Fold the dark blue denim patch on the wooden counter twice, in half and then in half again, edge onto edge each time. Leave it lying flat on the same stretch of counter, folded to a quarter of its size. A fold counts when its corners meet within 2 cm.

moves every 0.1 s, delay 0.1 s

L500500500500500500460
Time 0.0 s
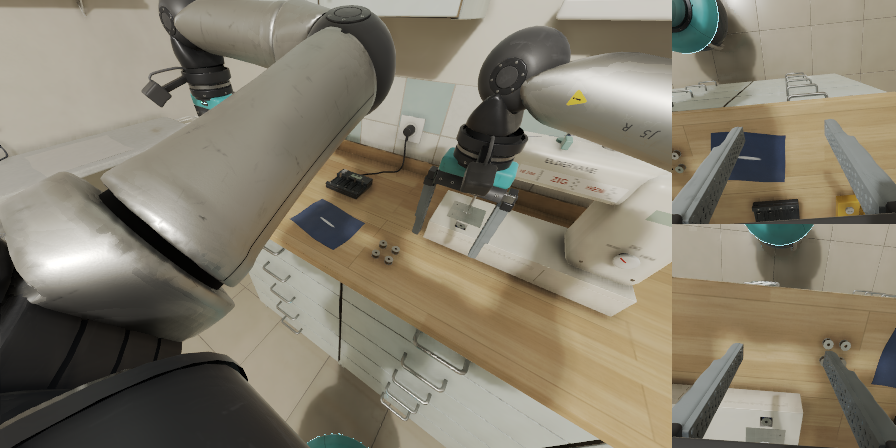C542 R542569317500600500419500559080e582520262 L448561358501600499419501559080e501509318

L507505502500501500460
L518513505500502500460
L531522509500502500467
L541529513500503500500
L547533515500504500500
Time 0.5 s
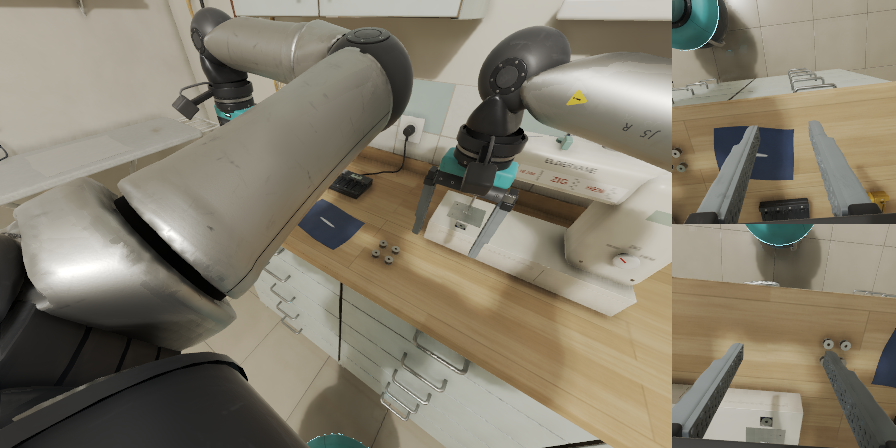C542 R542569317500600500419500559080e582520262 L460570361500600499421501561040e508515315

L549534515501504500500
L549534514501504500500
L549534514500504500500
L542530513500503500500
L532523510501503500500
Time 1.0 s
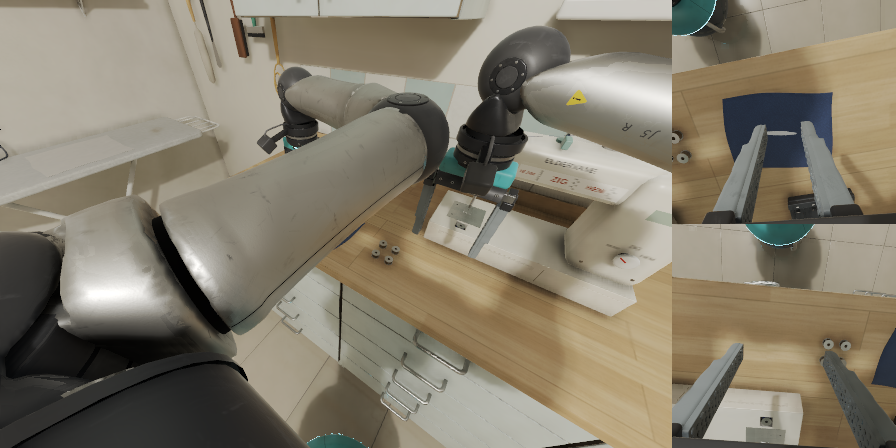C542 R542569317500600500419500559080e582520262 L483586368500600499425500566034e515524309

L520513505
L508505502
hold
hold
hold
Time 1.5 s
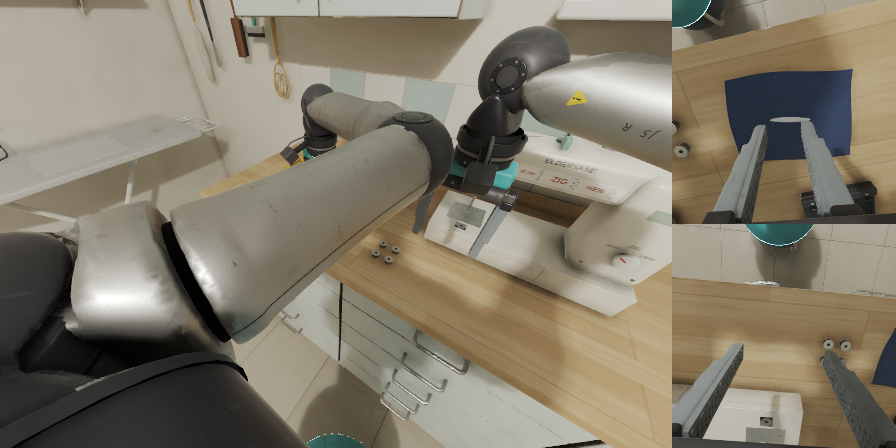C542 R542569317500600500419500559080e582520262 L490591370500600500427500568034e517528308

hold
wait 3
L502518509
L505536517
L505546516499500500500
L504543511
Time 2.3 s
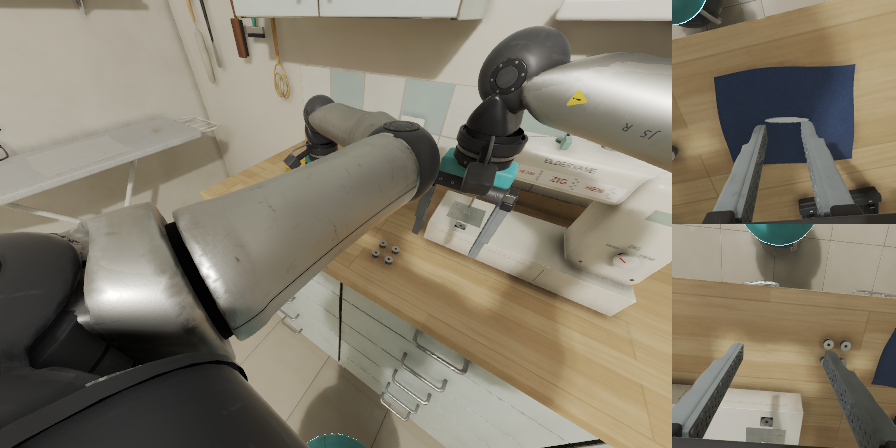C542 R542569317500600500419500559080e582520263 L491599374500600500427500568034e514532310

L502527505
L501510502501500499500
hold
hold
hold
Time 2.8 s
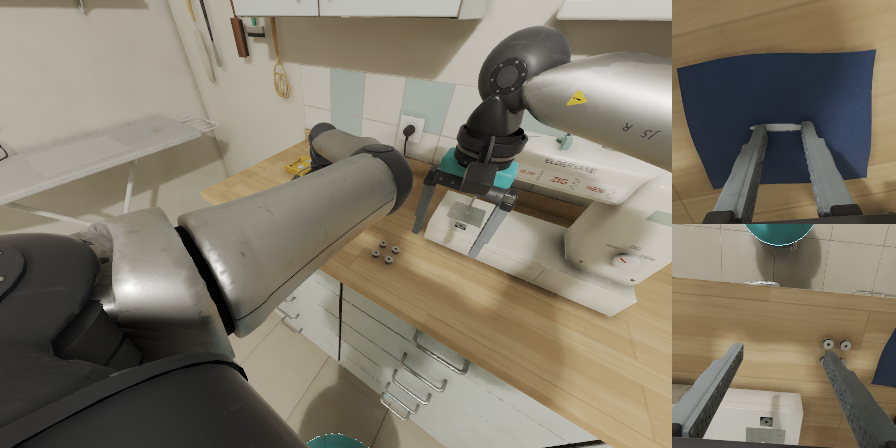C542 R542569317500600500419500559080e582520262 L492611377500600500427500568034e510538313

hold
L501500500
hold
L501500500
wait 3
L500501500
L500502500
L500504500
L500504500
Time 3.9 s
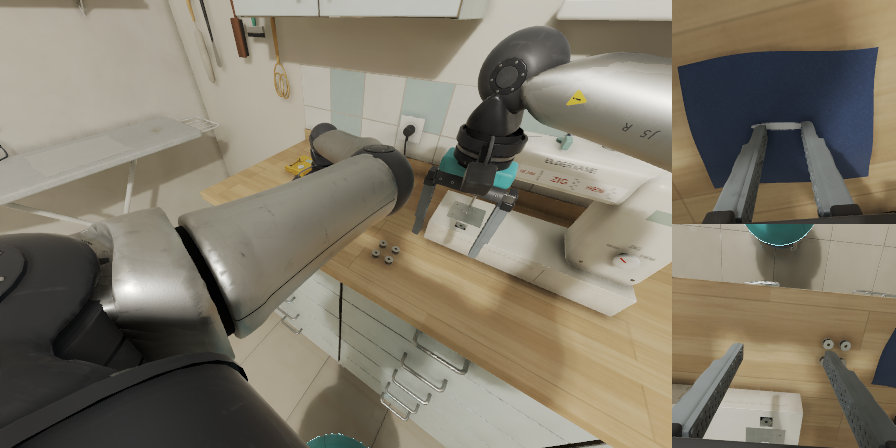C542 R542569317500600500419500559080e582520263 L492611377500600500427500568034e510538313

L500505500
hold
hold
L500504500
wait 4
L500504500500500500490
L500504500500500500490
L500504500500500500490
L499504500500500500490
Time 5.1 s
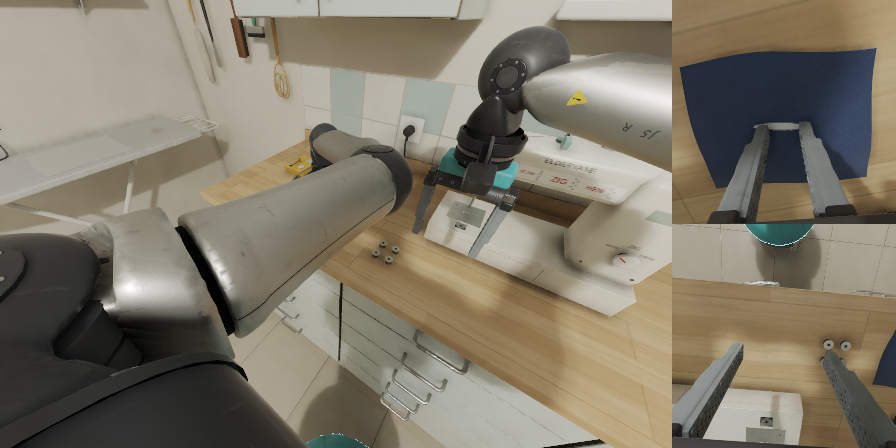C542 R542569317500600500419500559080e582520263 L492611377501600500427501568024e510538313

L499504500500500500490
L500504499499500500492
L500505499499500500492
L500504499500500500495
L500504499500500500495
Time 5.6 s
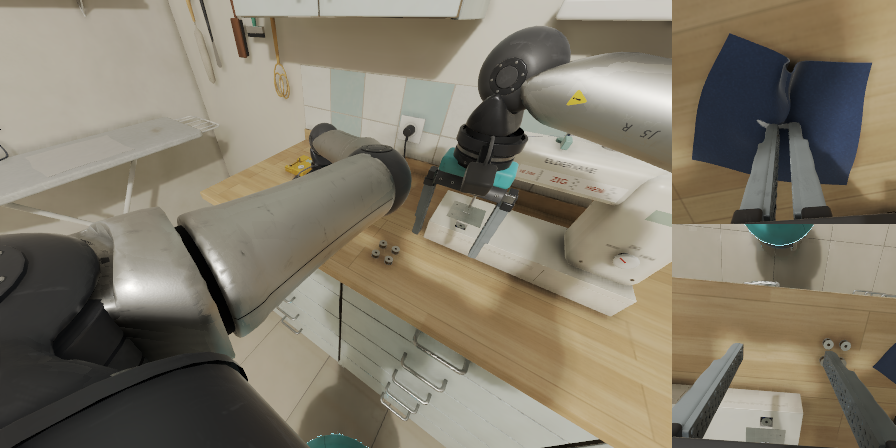C542 R542569317500600500419500559080e582520263 L492611377501600500427501568009e510538313

hold
hold
hold
L500505499499500500540
L500504499499500500540
L500504499500500500540
